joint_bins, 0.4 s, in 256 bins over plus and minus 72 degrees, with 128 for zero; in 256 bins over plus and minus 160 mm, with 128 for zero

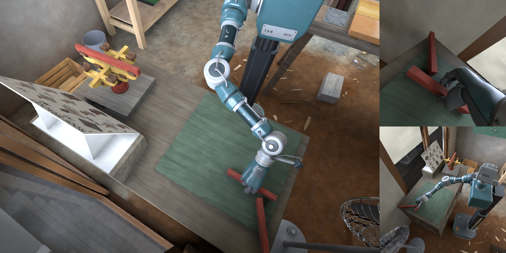R joints 70 1 -87 60 33 -72 78, 692 87 873, 0 -1 -100, 98 -17 0, 16, tips 15 32 124, 24 64 125, 6 63 125, -10 40 64, -21 39 58. Torso joints 746. Base. Camera 945 -80 1707, -44 -17 -88, -35 94 0

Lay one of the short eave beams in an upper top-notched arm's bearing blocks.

131 130 130 133 130 123 127 1 128 131 127 128 125 128 128 125 127 128 128 125 128 128 127 128 128 128 128
